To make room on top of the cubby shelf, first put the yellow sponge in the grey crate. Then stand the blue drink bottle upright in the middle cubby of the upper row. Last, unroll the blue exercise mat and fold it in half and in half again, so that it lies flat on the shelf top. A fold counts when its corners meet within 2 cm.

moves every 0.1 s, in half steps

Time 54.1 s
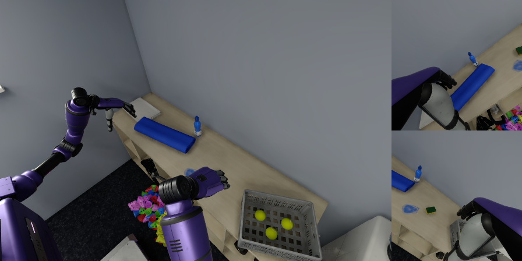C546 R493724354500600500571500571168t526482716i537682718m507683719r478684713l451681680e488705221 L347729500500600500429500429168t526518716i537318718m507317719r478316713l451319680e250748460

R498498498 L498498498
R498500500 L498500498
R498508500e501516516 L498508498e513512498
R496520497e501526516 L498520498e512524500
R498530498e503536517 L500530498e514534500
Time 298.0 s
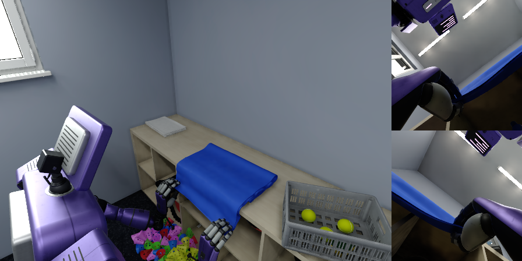C525 R529771489576476561481403485007t528571712i537604718m507605717r478606713l451610691e465785336 L454773586569455557535589529008t528429713i536396718m507394718r478394713l452390691e310784544

R491492491498498504500r500498500l500498500 L494498496i500510497r500503500l500503500
R492494493500498500500t501511496i499489497m500496499r500497500l500497500 L496498496500500498500
R496496498500500498500t501512496i499489497m500495499r500497500l500497500 Lt501486495i500511497m500506498r500502500l500502500
Rt501513496 Lr500502500
L498498500l500501500
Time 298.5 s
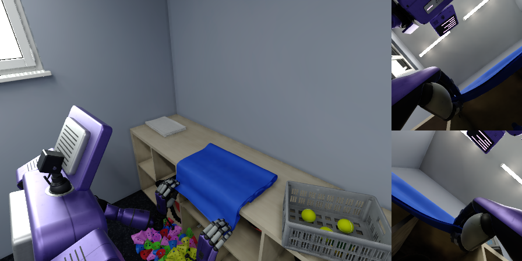C525 R528770489576479562483402487006t528571713i536603718m507603718r478602713l451606691e464785333 L453773585568454557536589529007t528428714i537396718m507395718r478397713l452394691e310784544

Rt501514495i500488496m501495498r500498500l500499500 Li499512496m500507498l500501500
R498498498l500498500 Lt501485495r500501500
Ri499487496 Ll500501500
Lr500501500l500501500
Li500513496m501507497r500501500l500501500
R498496498t501515495 L496496498t501485494l500501500
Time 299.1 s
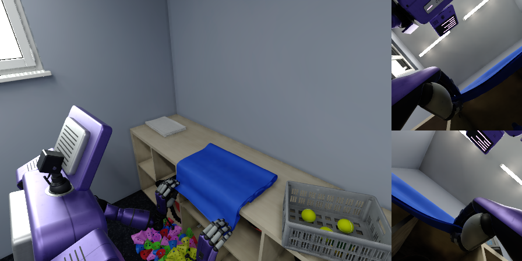C525 R528770488576478562483402486006t528571714i536603719m507602718r478600713l451603691e464785333 L453772585568454557536589529006t528428714i537396719m507395719r478399713l452396691e310784544

R496488496r500499500 L494486496500500502500
R492476493502500498500 L489472491498500506500
R487458489m500495498 L479452485493500508500m500507497
R483444485502500498500 L471436478491500507500
R479430481502500496500i500486496l500499500 L466420476493502510500e425494509
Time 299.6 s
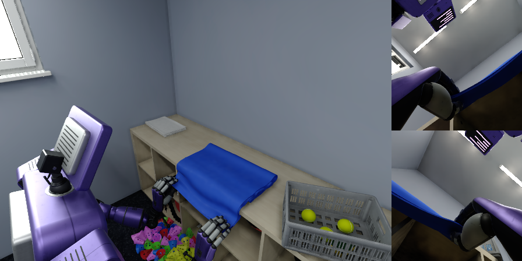C525 R525760486576477561482403486005t528571714i536603719m507602718r478599712l451603691e465784329 L450762582571464560528593523005t528428714i537397718m507397718r478400713l452396691e296783546

R477422480 L466408476493502510500e425490511
R481410485 L471398480493502508500
R491400489t500515495m500494499r500499500 L481390487496500506500
R500394498502500500500e512492499 L492386497498500504500
R508390505500498502500t500516495m500494498e514494507 L502384506498502500500
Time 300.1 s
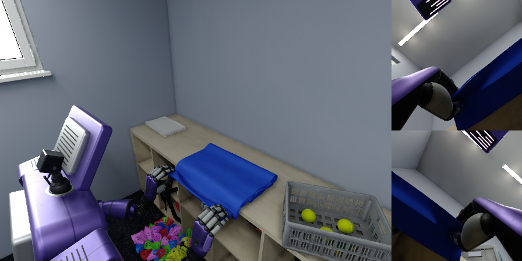C525 R523735484576480561484402487005t529571714i537603719m507601719r478599712l451603691e466781322 L446735578575479562516598514005t529429714i537397718m507397718r478400713l452396691e275779550

R511386509498498502500i499485495r500499500l500499500 L507384511498502500500
R515384509498500504500t500517494m500494497 L511384515498500502500
R515382509498500504500r500499500 L513380515498500500500
R515384511498500504500l500499500 L513380515498500500500
R515384509500500504500 L513382515498500502500
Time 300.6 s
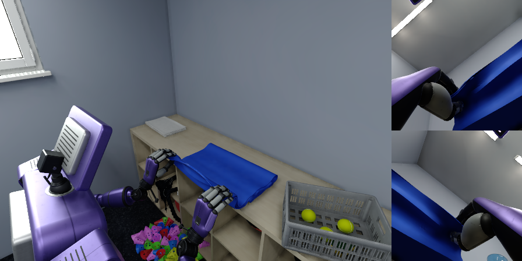C525 R528705488577489562491401494005t529571714i537603719m507601718r478598712l451601691e468781326 L451705583577487563509599508005t529429714i537397718m507398718r478400713l452396691e278777553

R513382509500500504500 L511380515496500502500
R513382509498500504500e528496564 L511380513496500502500t500483494
R515382509500500504500e544486567 L511378513498498502500
R513380509500500502500e558472568 L511378513498498502500r500501500e578478539
R513378509500500502500e569460569 L511376511498500502500l500501500e576460559
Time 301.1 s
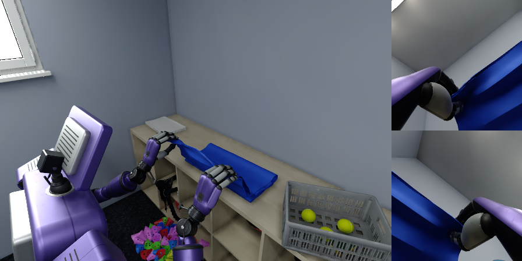C525 R533675492578498563498400500005t529571715i537602719m507601718r478598712l451601691e477779342 L456675587577497564502600502006t528429715i537397718m507398718r478400713l452396691e294776558

R512376507500498502500e578448565 L507374511498500500500m500505498e576448567
R512378507500498502500e580440564 L507376511498500500500e576440567
R510378507500500500500e576434563 L507376511e574434565
R510378507502500500500e570430563 L507376511500500498500i499512496e570430561
R510378505502500500500e564428560 L505378510500500500500e568426555
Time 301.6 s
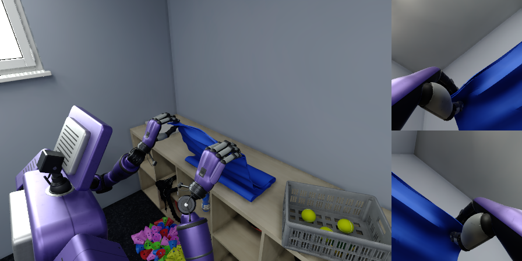C525 R536645496578504563503400502005t529570715i537602719m507601718r478598712l451601691e499761359 L460645590577502564499600498006t528429715i537398718m507398718r478401713l452397691e314758578

R512378505500500500500e560424558 L505376508500500500500e567422551
R510378505e556420556 L505376508500500500500e565420547
R510378505502500500500e550418554 L505376508e561418540
R508380505500500500500e544416553 L505376508500502498500e558416536
R508378505500498500500e541414549 L505376508500502500500e556416530
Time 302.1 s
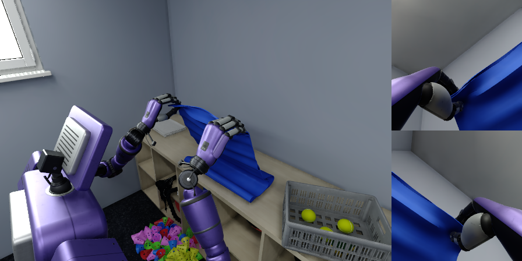C525 R540615499578508563506400505005t529570715i537602719m507601718r478598712l451601691e515736376 L464615593577506564495600496006t528430715i536398718m507398718r478401713l452397691e331733592

R508378505e535414546 L505376508500500500500e555414524
R510376503502500500500e529414544 L504376506500500498500e551416519
R508380503502500500500e523416542 L502378504500500498500e547420513
R502382500502498500500e518420535 L498382504500500498500e541422509
R500388496e512426533 L496386502500502498500e536428506
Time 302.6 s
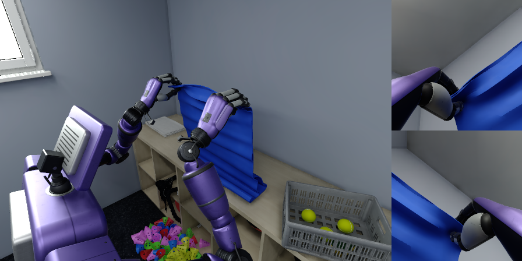C525 R543585501577512563509401508005t529570715i537602719m507600718r478598712l451601691e524708389 L466585595576510564492599494006t528430715i536398718m507398718r478401713l452397691e346705598

R496392494502500498500e508430529 L492390497e534432502
R492396493502500498500e504432526 L488394495500500496500e530436500
R491396489502500498500e502434524 L484396493502500496500
R489398487e501438522 L485396489502500496500
R489400489502500498500e497438522 L487398491500500496500
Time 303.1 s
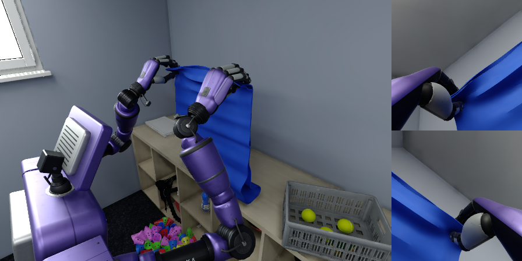C525 R542559500577514562510401509005t529570715i537602719m507600718r478598712l451601691e526683397 L465559594576512563490599492006t528430715i536398718m507398718r478400713l452397691e353682599

R491400489e495438520 L488398493500500498500
R489398489504500498500e493440520 L484396493
R487400489504498498500e491442517 L481396491502500496500m500505498
R489404489502498498500e489446517 L485402491502500496500
R491414487e489454513 L486414493t501481493
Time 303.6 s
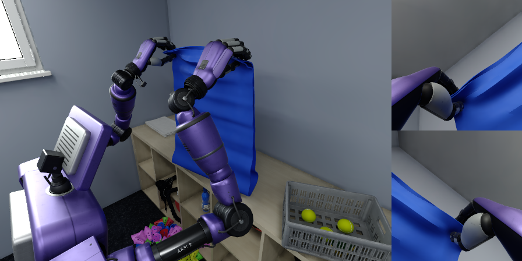C525 R540535499576517562512401511005t529570715i537602719m507600718r478598712l451601691e523660402 L464535593576515563488599491006t528430715i536398718m507398718r478400713l452397691e359659595

R491430487504500498500e491468509 L487428491
R493450491e496488506 L488448495502500494500
R494466494 L490466497
L492480497
R498490496 L494488498
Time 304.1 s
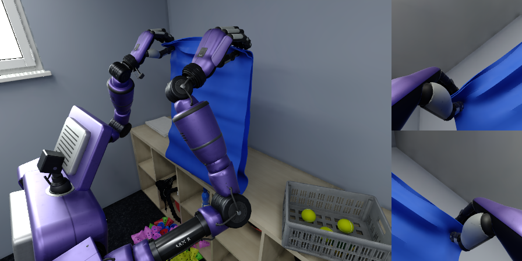C525 R540526498576516562512401511005t529570715i537602719m507600718r478598712l451601691e521650403 L463526593576514563488599491006t528430715i536398718m507398718r478400713l452397691e360650593

hold
hold
L494494498500500498500
hold
hold
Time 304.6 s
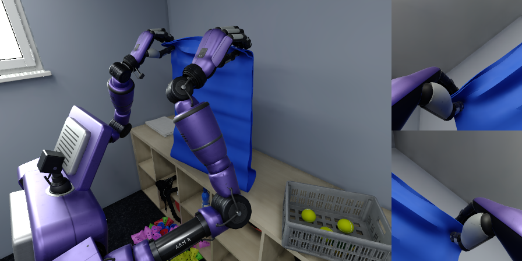C525 R540526498577515563512401510005t529570715i537602719m507600718r478598712l451601691e521651403 L463526593577514563489599491006t528430715i536398718m507398718r478400713l452397691e360650593

hold
hold
hold
hold
hold
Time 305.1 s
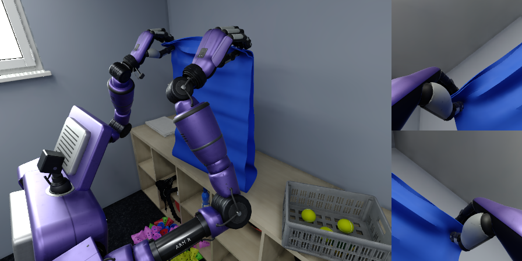C525 R540526498577515563512401510005t529570715i537602719m507600718r478598712l451601691e521651403 L463526593576514563489599491006t528430715i536398718m507398718r478400713l452397691e360650593

hold
hold
hold
hold
hold
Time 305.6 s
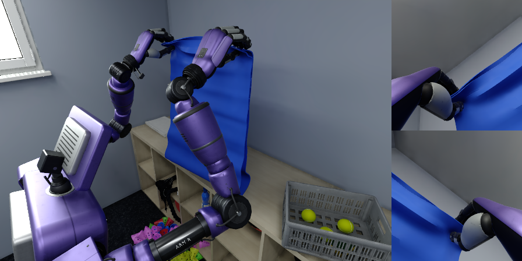C525 R540526498577515563512401510005t529570715i537602719m507600718r478598712l451601691e521651403 L463526593576514563489599491006t528430715i536398718m507398718r478400713l452397691e360650593

hold
hold
hold
hold
hold
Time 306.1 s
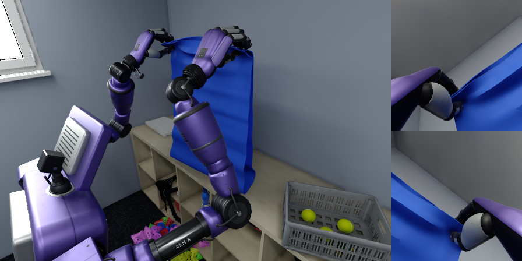C525 R540526498577515563512401510005t529570715i537602719m507600718r478598712l451601691e521651403 L463526593576514563489599491006t528430715i536398718m507398718r478400713l452397691e360650593

hold
hold
hold
hold
hold
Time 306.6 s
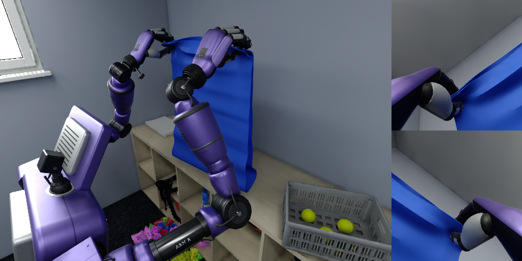C525 R540526498577515563512401510005t529570715i537602719m507600718r478598712l451601691e521651403 L463526593576514563489599491006t528430715i536398718m507398718r478400713l452397691e360650593

hold
hold
hold
hold
hold
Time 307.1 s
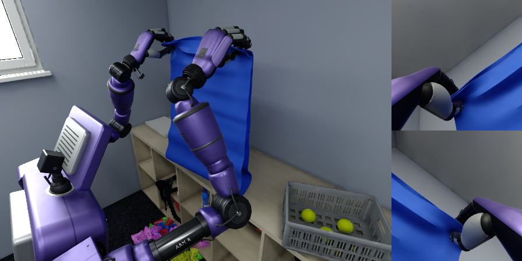C525 R540526498577515563512401510005t529570715i537602719m507600718r478598712l451601691e521651403 L463526593576514563489599491006t528430715i536398718m507398718r478400713l452397691e360650593

hold
hold
hold
hold
hold
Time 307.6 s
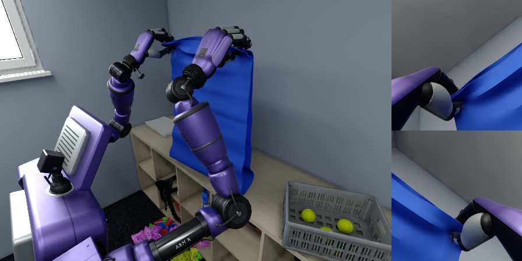C525 R540526498577515563512401510005t529570715i537602719m507600718r478598712l451601691e521651403 L463526593576514563489599491006t528430715i536398718m507398718r478400713l452397691e360650593

hold
hold
hold
hold
hold
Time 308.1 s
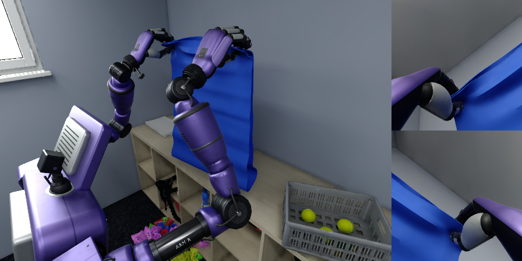C525 R540526498577515563512401510005t529570715i537602719m507600718r478598712l451601691e521651403 L463526593576514563489599491006t528430715i536398718m507398718r478400713l452397691e360650593

hold
hold
hold
hold
hold
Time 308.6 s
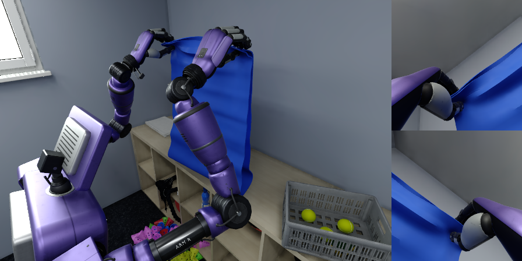C525 R540526498577515563512401510005t529570715i537602719m507600718r478598712l451601691e521651403 L463526593576514563489599491006t528430715i536398718m507398718r478400713l452397691e360650593

hold
hold
hold
hold
hold
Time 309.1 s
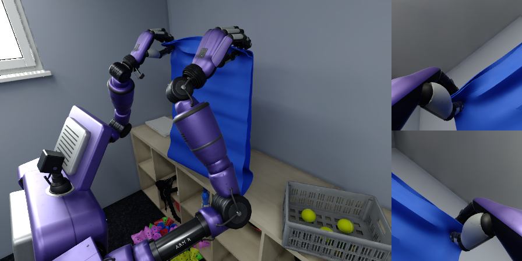C525 R540526498577515563512401510005t529570715i537602719m507600718r478598712l451601691e521651403 L463526593576514563489599491006t528430715i536398718m507398718r478400713l452397691e360650593

hold
hold
hold
hold
hold
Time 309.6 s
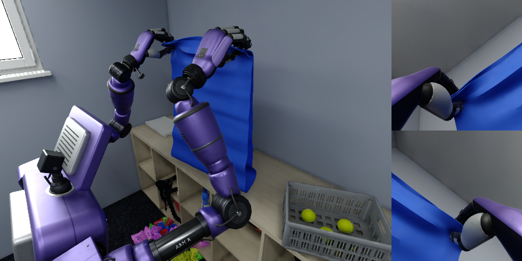C525 R540526498577515563512401510005t529570715i537602719m507600718r478598712l451601691e521651403 L463526593576514563489599491006t528430715i536398718m507398718r478400713l452397691e360650593

hold
hold
hold
hold
hold
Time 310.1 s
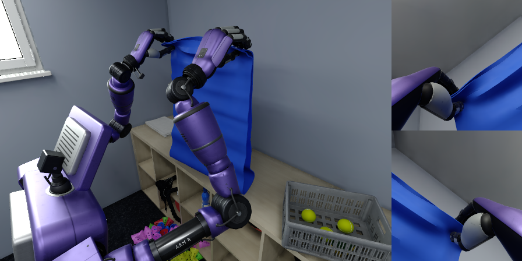C525 R540526498577515563512401510005t529570715i537602719m507600718r478598712l451601691e521651403 L463526593576514563489599491006t528430715i536398718m507398718r478400713l452397691e360650593

hold
hold
hold
hold
hold
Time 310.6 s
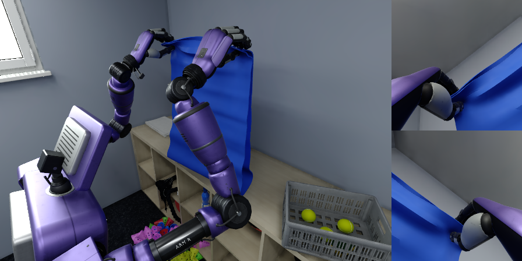C525 R540526498577515563512401510005t529570715i537602719m507600718r478598712l451601691e521651403 L463526593576514563489599491006t528430715i536398718m507398718r478400713l452397691e360650593

hold
hold
hold
hold
hold
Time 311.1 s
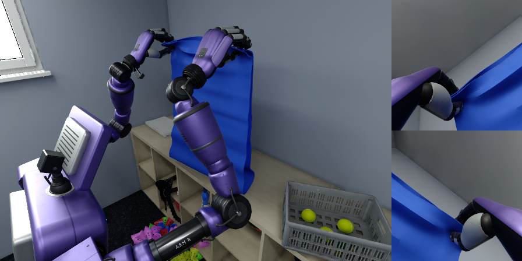C525 R540526498577515563512401510005t529570715i537602719m507600718r478598712l451601691e521651403 L463526593576514563489599491006t528430715i536398718m507398718r478400713l452397691e360650593

hold
hold
hold
hold
hold
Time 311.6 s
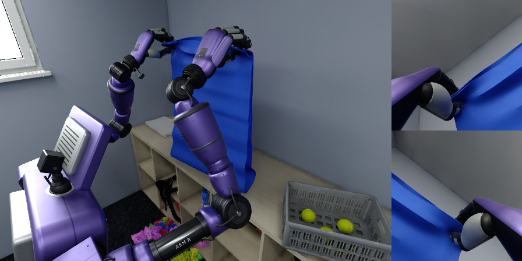C525 R540526498577515563512401510005t529570715i537602719m507600718r478598712l451601691e521651403 L463526593576514563489599491006t528430715i536398718m507398718r478400713l452397691e360650593

hold
hold
hold
hold
hold
